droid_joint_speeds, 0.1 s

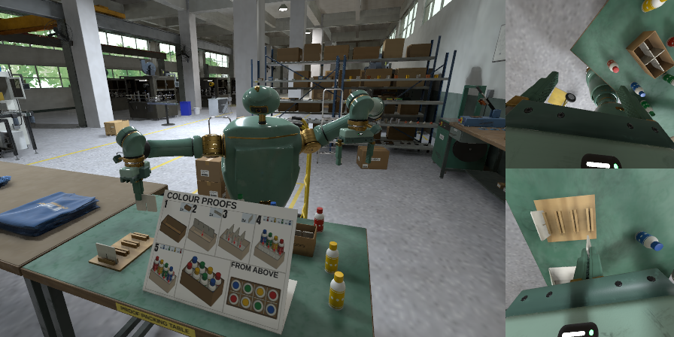R joints 123 91 -93 105 -140 140 -108, 379 -515 1042, 0 -1 -100, -93 37 0, 2. L joints 149 51 -116 103 163 -121 89, 447 274 1147, 0 0 -100, 0 -100 0, 110. Torso joints 269. Base. Camera 1319 -252 1432, -94 16 -31, 17 99 -1

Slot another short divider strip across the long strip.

[0.01, 0.15, 0.20, 0.80, 0.12, 0.25, 0.04, 0.97, 0.00, 0.00, 0.00, 0.00, 0.00, 0.00, 0.00, 0.00, 0.000, 0.000, 0.000, 0.00]
